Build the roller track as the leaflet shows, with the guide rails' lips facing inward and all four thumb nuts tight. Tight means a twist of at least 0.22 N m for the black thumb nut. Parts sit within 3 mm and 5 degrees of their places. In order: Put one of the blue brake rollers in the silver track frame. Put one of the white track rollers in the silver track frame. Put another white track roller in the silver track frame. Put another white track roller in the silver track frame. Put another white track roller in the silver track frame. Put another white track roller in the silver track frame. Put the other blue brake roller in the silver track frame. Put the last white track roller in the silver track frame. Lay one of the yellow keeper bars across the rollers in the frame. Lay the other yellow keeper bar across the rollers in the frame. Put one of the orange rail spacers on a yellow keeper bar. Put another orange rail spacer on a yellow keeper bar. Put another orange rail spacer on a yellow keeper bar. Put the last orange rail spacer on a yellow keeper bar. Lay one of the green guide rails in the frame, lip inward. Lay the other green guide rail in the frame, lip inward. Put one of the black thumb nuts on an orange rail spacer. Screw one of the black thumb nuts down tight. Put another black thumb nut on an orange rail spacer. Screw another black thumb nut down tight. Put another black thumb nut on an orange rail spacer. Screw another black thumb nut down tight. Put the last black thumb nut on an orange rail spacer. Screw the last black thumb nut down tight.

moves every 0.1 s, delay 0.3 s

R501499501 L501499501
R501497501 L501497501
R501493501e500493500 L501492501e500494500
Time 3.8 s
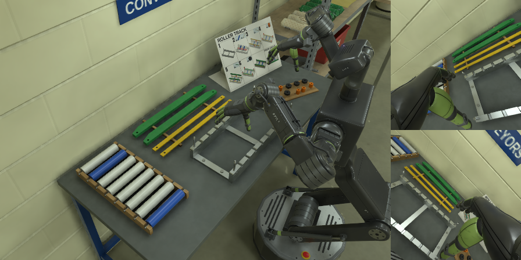C543 R593689551500600500411500547096t515488623i521606624m504606625r487607622l472604602e636666609 L541715489500600501589500453096t515512623i521394624m504394625r487393622l472396602e591683409

R501486501e499486500 L501485501e500486499
R501480501e500480500 L500479501e500480500
R500475501e500478498 L500475501e501478500
R500474501e500478498 L501474501e501478501
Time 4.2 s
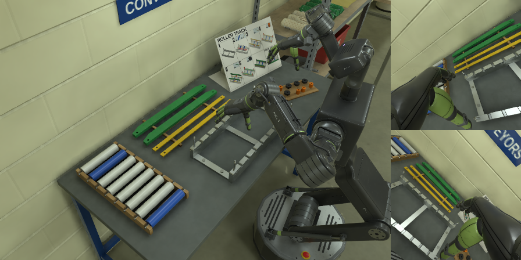C543 R594685551500600500411500547096t515488623i521606624m504606625r487607622l472604602e637663609 L542710489500600501589500453096t515512623i521394624m504394625r487393622l472396602e591680409

R501476501e500478499 L501475501e500479500
R502479501e500479500 L501478501e500480500
R501479501e500479500 L501479501e500480500
R501479501e500479500 L501479501e500480499
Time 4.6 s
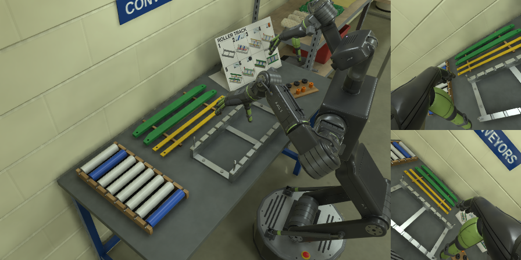C543 R593676551500600500411500547096t515488623i521606624m504606625r487607622l472604602e637653608 L541701489500600501588500453096t515512623i521394624m504394625r487393622l472396602e591670409

R501479501e500479500 L501479500e500480499
R502480501e499480500 L501480500e500480499
R502479501e499480500 L502479501e500480500
R501479500e500479500 L502478501e499480500
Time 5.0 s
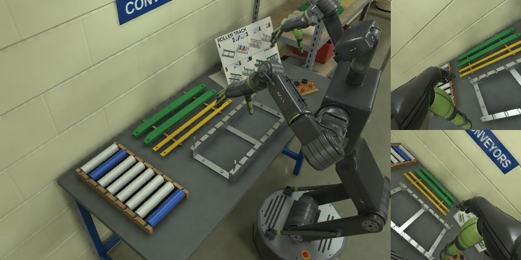C543 R593667551500600500411500547096t515488623i521606624m504606625r487607622l472604602e637644608 L541692489500600501589500453096t515512623i521394624m504394625r487393622l472396602e592661409

R501479500e500478499 L501478501e499480500
R502480501e500480500 L501480501e500481499
R502483501e499482501 L501483501e499483499
R502490501e499487502 L502490500e499488498
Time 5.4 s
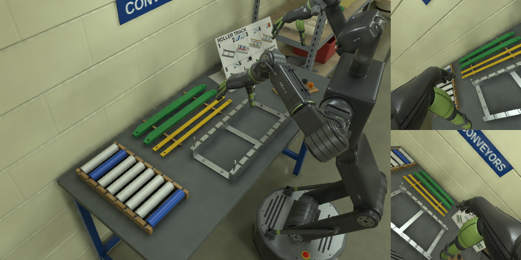C543 R593658551500600500411500547096t515488623i521606624m504606625r487607622l472604602e637635608 L541683489500600500589500453096t515512623i521394624m504394625r487393622l472396602e591652409

L502496500
hold
hold
R502498500
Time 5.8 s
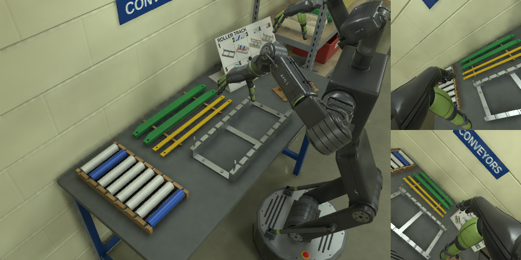C543 R593654551500600500412500547096t515488623i521606624m504606625r487607622l472604602e636629609 L541679489500600501589500454096t515512623i521394624m504394625r487393622l472396602e591647408

hold
hold
Li501500500r500505501
Lm501500500r500528499l501515506
Li502500500m502500500r501560478l505546502
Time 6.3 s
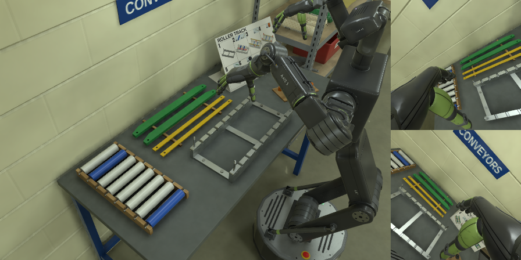C543 R593654551500600500411500547096t515488623i521606624m504606625r487607622l472604602e636630609 L541679489500600501589500453096t515512623i521394624m504394625r487393622l472396602e591647408

Lr502557452l507562477
Lr505531448l506545453
Ll503516461
Ll500500480
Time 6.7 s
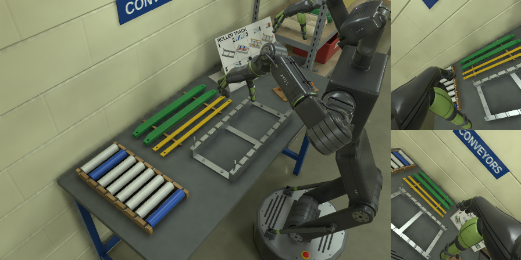C543 R593654551500600500411500547096t515488623i521606624m504606625r487607622l472604602e636630609 L541679489500600501589500453096t515512623i523395624m506394625r489453598l475445602e591647408

Ll501500496
L501498501l501500497
L498497500501501500500
L492495497503502501500
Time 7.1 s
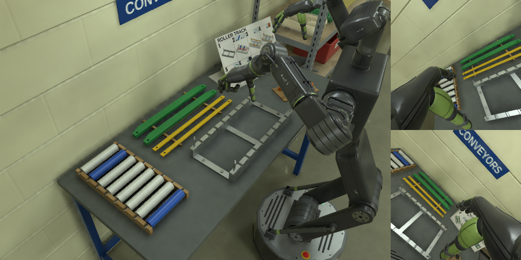C543 R593654551500600500411500547096t515488623i521606624m504606625r487607622l472604602e636630609 L541679489500600501589500453096t515512623i523394624m506394625r490460566l479462562e591647408

L483493494505504502500
L475492489506506503500
L466493484508507503500
L459496478510507505500
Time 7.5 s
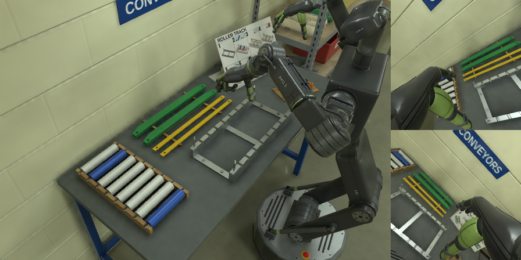C543 R593653551500600500411500547096t515488623i521606624m504606625r487607622l472604602e636630609 L535677487499600506586504450096t515512623i523394624m506394625r490460566l479461560e590651407

L453501471510506506500
L448509464509505508500
L445521457508504509500
L445534453507503509500
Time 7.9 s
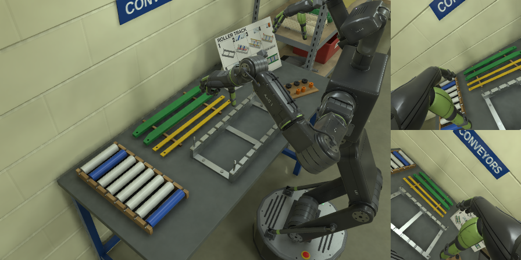C543 R593653551500600500412500547096t515488623i521606624m504606625r487607622l472604602e636630609 L519676479494598519581516443096t515512623i523394624m506394625r490460566l479461560e585665403

L447547451505501509500
L452560451503499509500e494553504
L460570454501499508500e494554508
L468575460499499506500e496549511
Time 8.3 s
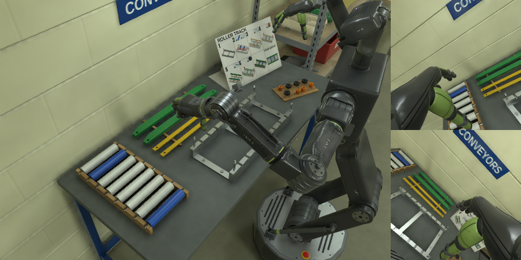C543 R593653551500600500412500547096t515488623i521606624m504606625r487607622l472604602e637630609 L495690458483594530575532442096t515512623i523394624m506394625r490460566l479461560e582685402

L477577466497498505500e499542511
L486573473496498504500e501537511
L493566480495499502500e501529511
L498555486495499501500
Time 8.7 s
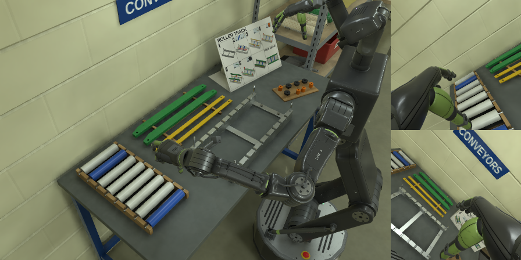C543 R593654551500600500411500547096t515488623i521606624m504606625r487607622l472604602e637630609 L479727438474592529573538444096t515512623i523394624m506394625r490460566l479461560e581706406

L501542491
L502524495498500501500
L502510498
L502501500499500500500
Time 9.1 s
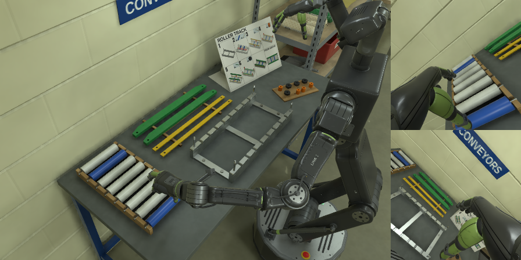C543 R593653551500600500412500547096t515488623i521606624m504606625r487607622l472604602e637630609 L477750433472593524573537442096t515512623i523394624m506394625r490460566l479461560e581717410

hold
hold
hold
hold
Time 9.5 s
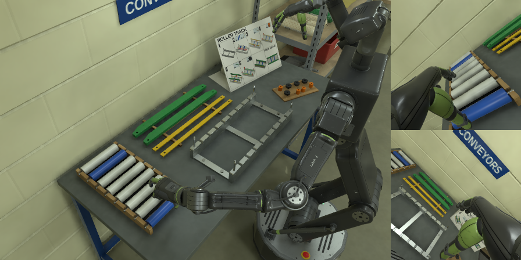C543 R593653551500600500412500547096t515488623i521606624m504606625r487607622l472604602e637630609 L477751432472593523573536442096t515512623i523394624m506394625r490460566l479461560e581718411

L502496501
L503495501
hold
hold
hold
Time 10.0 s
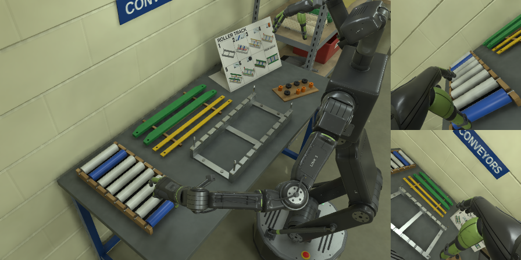C543 R593653551500600500411500547096t515488623i521606624m504606625r487607622l472604602e637630609 L478750432472593523573536442096t515512623i523394624m506394625r490460566l479461560e582718410

Le500497499
Le500488494
Le500481491
Le499479491
Le499480493
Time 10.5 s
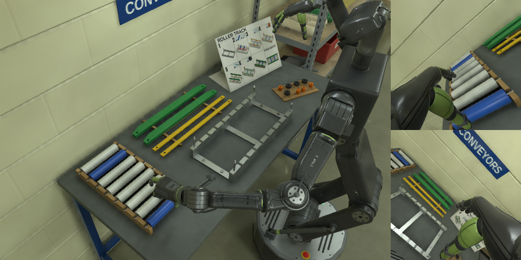C543 R593653551500600500411500547096t515488623i521606624m504606625r487607622l472604602e637630609 L478751432472593523573536442096t515512623i523394624m506394625r490460566l479461560e582716409

Le498480494
Le498484496
hold
hold
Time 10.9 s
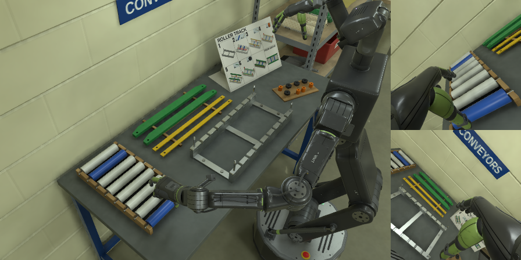C543 R593653551500600500411500547096t515488623i521606624m504606625r487607622l472604602e637630609 L478750432472593523573536442096t515512623i523394624m506394625r490460566l479461560e582706405

hold
hold
L502512501t500490501i500514501m500511500
L503526501t500488501i500515501m500512500
L503532500t500486501i501512500m500512500
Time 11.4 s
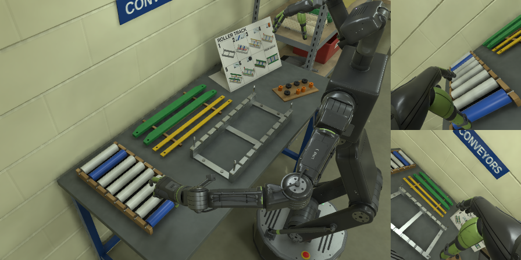C543 R593653551500600500411500547096t515488623i521606624m504606625r487607622l472604602e637630609 L478750432472593523573536442096t515512623i523394624m506394625r490460566l479461560e581704405

L502527500t500488500i501511500m500512500
L502516501t500488500i500512500m500512500
Lt500488500i500512500m500512500
Lt500490500i500505500m500510500
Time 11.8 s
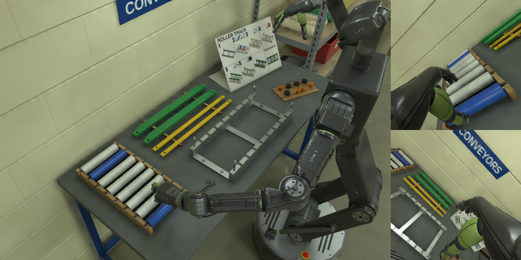C543 R593653551500600500411500547096t515488623i521606624m504606625r487607622l472604602e637630609 L478761432472593523573536442074t515498624i524410625m506407625r490460566l479461560e581713408

Lt500497500i500503500m500505500
Lt500498500m500503500
L501500500t500497499i500503499m500503499l500500499
L502507501t500498500i500501500m500501500
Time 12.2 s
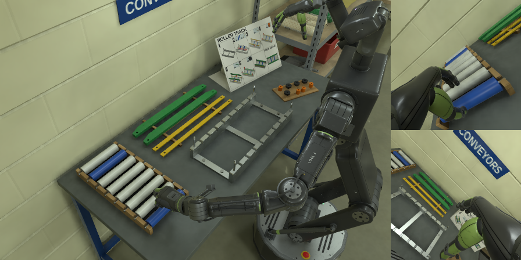C543 R593653551500600500411500547096t515488623i521606624m504606625r487607622l472604602e637630609 L478764432472593523573536442046t515484624i524423625m506423625r490460566l479461560e581714409

L502515503500499500500t500491499i499505500m500505499r500500499l500500499
L501517504t500500501i500499500m501500500r499500500l500500501
L499515504t500502500l500500501
L499514503
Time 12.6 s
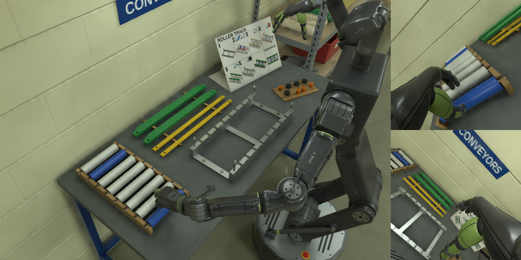C543 R593653551500600500411500547096t515488623i521606624m504606625r487607622l472604602e637630609 L478767433472593523573536442042t515482624i524425625m506425625r490460566l479461559e581716410

L499512502
L500507502
hold
L502498500
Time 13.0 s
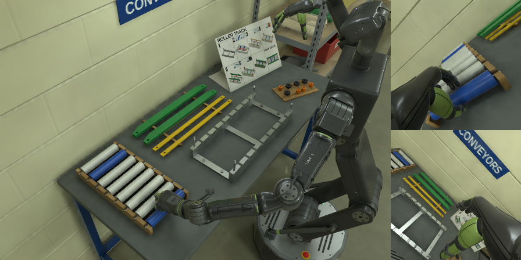C543 R593653551500600500411500547096t515488623i521606624m504606625r487607622l472604602e637630609 L477774434472593523573536442043t515482624i524424625m507425625r490460566l478461560e579721414

hold
hold
hold
Lt500495500i500504500m500504500
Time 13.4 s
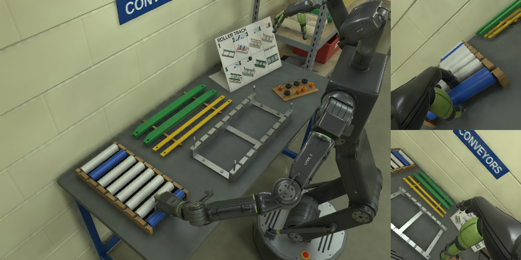C543 R593653551500600500411500547096t515488623i521606624m504606625r487607622l472604602e637630609 L477776434472593523573536442043t515483624i524424625m507425625r490460566l478461560e579721414

hold
Lt500495500i500504500m500504500
Lt500496500i500504500m500499500
Lt500501500i500501500
Lt500494499i500502500m499504499r501500499l501500499
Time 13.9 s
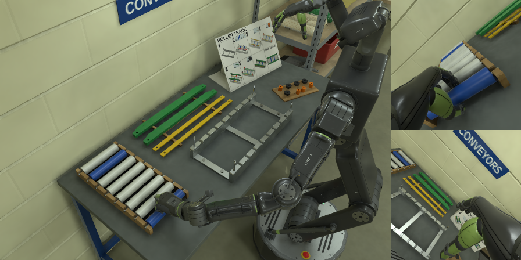C543 R593653551500600500412500547096t515488623i521606624m504606625r487607622l472604602e637630609 L477775434472593523573536442035t515478624i524428625m507428625r490460566l478461560e579721414

Lt501486497i499506499m499508498r500500497l501500497
Lt502480495i499509498m499510497r500500497
Lr500500497l501500497
Lt502481495i499510498m500510497r500500497l501500497
Lr500500497
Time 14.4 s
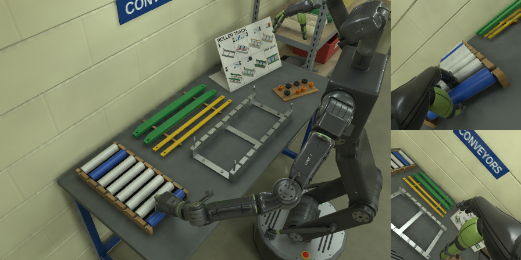C543 R593653551500600500411500547096t515488623i521606624m504606625r487607622l472604602e637630609 L477775434472593523573536442033t515476624i524429625m506428625r490460564l479461558e579721414

Lr500500497l500500498
L502491501r500499497l500500498
L502478501e501485490
L501460500t501481495r500499497l500499498
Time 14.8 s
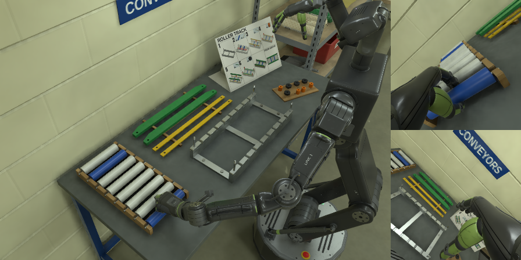C543 R593653551500600500411500547096t515488623i521606624m504606625r487607622l472604602e637630609 L477775434472593523573536442032t515476624i524429625m506429625r490460561l479461555e579721414

L501446500
L506440506500502500500
L516443516500506500500r500499499l500499499e507456481
L526455530499513499500
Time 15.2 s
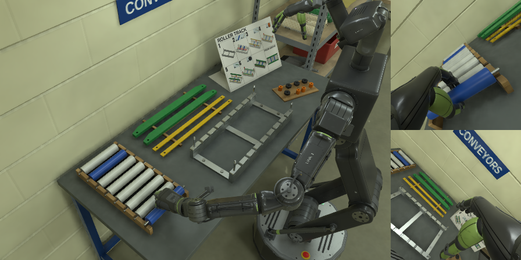C543 R593653551500600500411500547096t515488623i521606624m504606625r487607622l472604602e637630609 L477764434472593522574536442032t515476624i524429625m506429625r490459557l479460552e581712408

L535471541499522499500
L540484547499528499500r499499499l500499500
L542493548499528499500
L542497549498527499500
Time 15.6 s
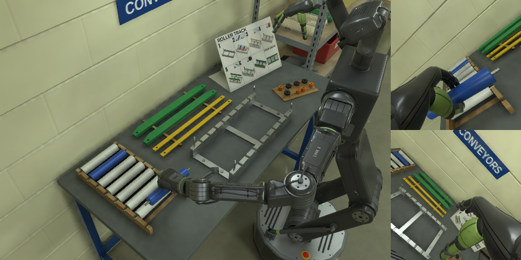C543 R593653551500600500411500547096t515488623i521606624m504606625r487607622l472604602e637630609 L487743446478594526561534429032t515476624i524429625m506429625r490458556l478459551e583696402

L542499549498527499500
L541498550499527499500e490520511
L541498550499526499500
L542497551499526500500
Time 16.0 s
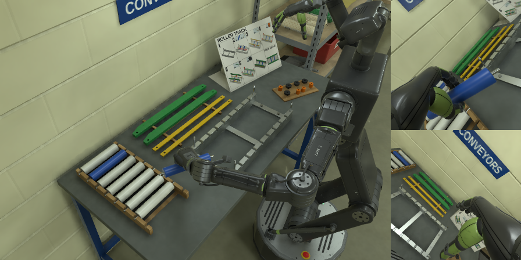C543 R593653551500600500412500547096t515488623i521606624m504606625r487607622l472604602e637630609 L504741468491595529528531409032t515476624i524429625m506429625r490457556l478458551e582699403

L543497551499526500500
L541497549498526500500
L541497550498526500500
L541501550499527501500
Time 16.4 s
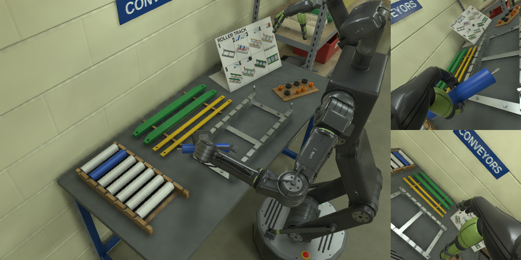C543 R593653551500600500412500547096t515488623i521606624m504606625r487607622l472604602e637630609 L519741487501596529496529404032t515476624i524429625m506429625r490457556l478458551e576709411

L540508549499529501500
L536520544498525501500e482521542
L530533536499517500500
L522539524500509500500
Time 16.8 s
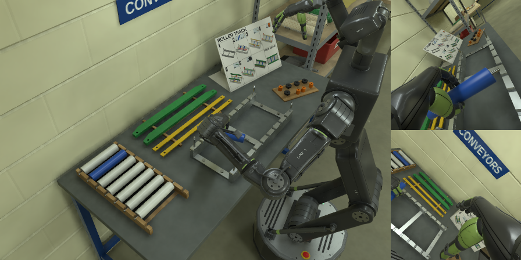C543 R593653551500600500411500547096t515488623i521606624m504606625r487607622l472604602e637629609 L539743511512597522453525415032t515476624i524429625m506429625r490457556l478458551e566721427

L512538511
L505527503
L501512500500500500500
hold
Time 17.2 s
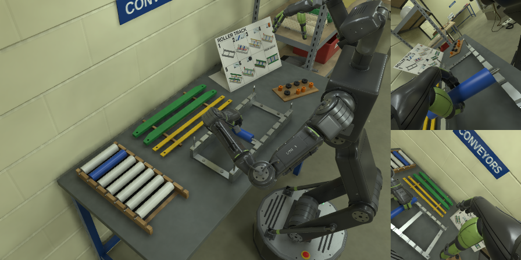C543 R593654551500600500412500547096t515488623i521606624m504606625r487607622l472604602e637629608 L547757522515597518440524424032t515476624i524429625m506429625r490457556l478458551e565729437

hold
hold
hold
Le505509505
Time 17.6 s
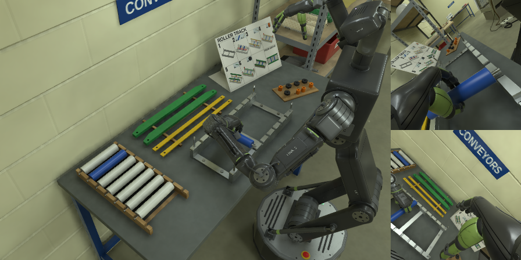C543 R593653551500600500411500547096t515488623i521606624m504606625r487607622l472604602e637629609 L547762522516597519440524424032t515476624i524429625m506429625r490457556l478458551e566730437

Le508517510
Le509518511
hold
hold
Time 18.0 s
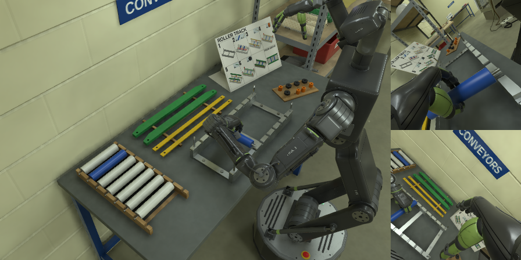C543 R593653551500600500412500547096t515488623i521606624m504606625r487607622l472604602e637629609 L548762522516597519440524424032t515476624i524429625m506429625r490457556l478458551e568733439

hold
L502506500
L502514500
L502517500
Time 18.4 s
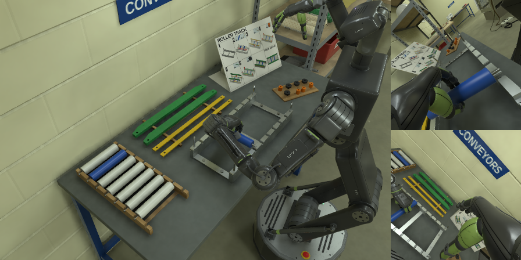C543 R593653551500600500411500547096t515488623i521606624m504606625r487607622l472604602e637629609 L548762522516597519440524424032t515476624i524429625m506429625r490457556l478458551e569736440

L501514500
L502507501
hold
L501498500
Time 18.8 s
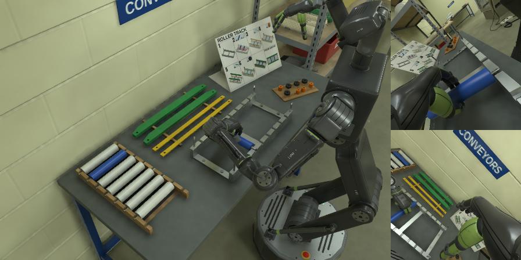C543 R593653551500600500411500547096t515488623i521606624m504606625r487607622l472604602e637629609 L548769522516597519440524424032t515476624i524429625m506429625r490457556l478458551e571738441

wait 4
L501499500
hold
hold
hold
L501492500
